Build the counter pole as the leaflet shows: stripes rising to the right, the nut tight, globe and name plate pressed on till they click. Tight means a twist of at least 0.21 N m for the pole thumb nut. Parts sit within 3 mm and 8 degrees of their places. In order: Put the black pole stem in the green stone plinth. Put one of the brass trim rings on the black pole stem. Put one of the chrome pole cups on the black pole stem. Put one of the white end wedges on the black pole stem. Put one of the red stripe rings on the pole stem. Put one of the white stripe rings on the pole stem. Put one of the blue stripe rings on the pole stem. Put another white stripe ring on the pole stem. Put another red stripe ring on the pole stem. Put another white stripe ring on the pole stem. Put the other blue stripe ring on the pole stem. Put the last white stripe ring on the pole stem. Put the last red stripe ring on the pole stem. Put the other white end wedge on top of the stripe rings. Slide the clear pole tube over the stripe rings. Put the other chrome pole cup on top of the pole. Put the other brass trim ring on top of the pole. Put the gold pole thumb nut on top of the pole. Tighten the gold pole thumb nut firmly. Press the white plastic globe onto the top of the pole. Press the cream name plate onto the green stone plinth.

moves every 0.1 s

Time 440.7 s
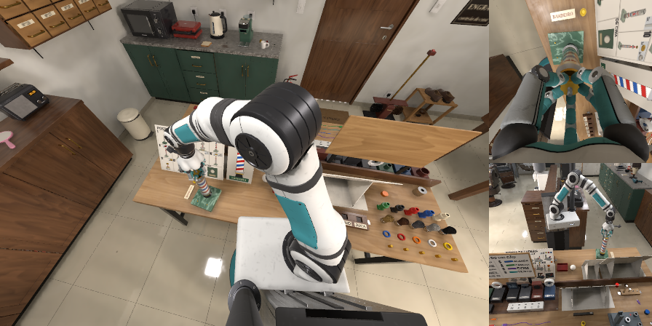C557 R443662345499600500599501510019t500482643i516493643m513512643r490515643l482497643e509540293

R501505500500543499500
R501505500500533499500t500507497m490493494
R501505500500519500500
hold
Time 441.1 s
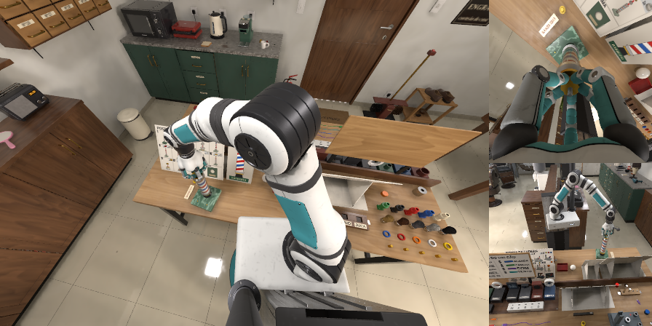C557 R443662345500600500593500463019t500482643i515493643m513511643r491516643l481498643e509541293

Rm490493494
hold
Rt500505497i492504495m492494495r505491495l511500495
Rt500502499i497502498m497498498r502496498l504500498
R502504500t500500499i499500500m499500500r501500500l501500500
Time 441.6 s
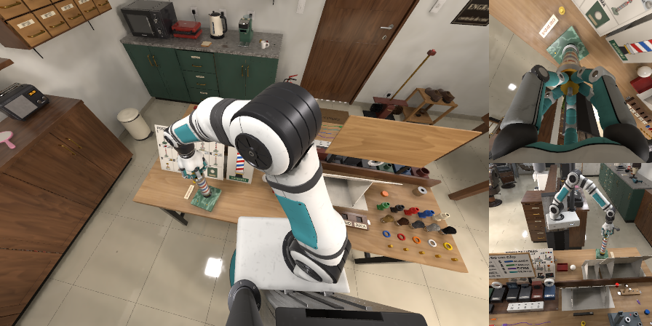C557 R443662345499600500592501462022t500481644i517493644m514512644r490517644l480498644e509540293

R502503500t500500499i500500499m499500500r501500500l500499500
R501503500500499499500t500500499i500500499m499500500r500500499
R501503500500490500500m500501500l500499500
R501503500501477500500t500499500i501500500m500502500r499501500l499499500
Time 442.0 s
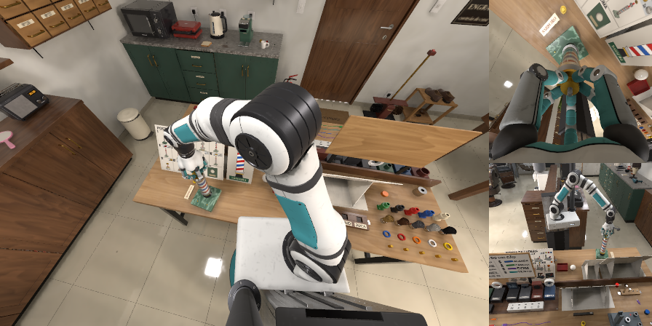C557 R443661345500600500596500470027t500479644i519492644m515514644r488519644l478497644e509540293

R502503499501463500500t500495501i506499501m503506501r497504501l496497501
R502503499500453500500t500492502i509499502m503509502r496505502l494495502
R502503500500448500500t500490503i510498503m504510503r495507503l492494503
R502503500500446500500t500491503i510498503m504510503r495507503l492495503
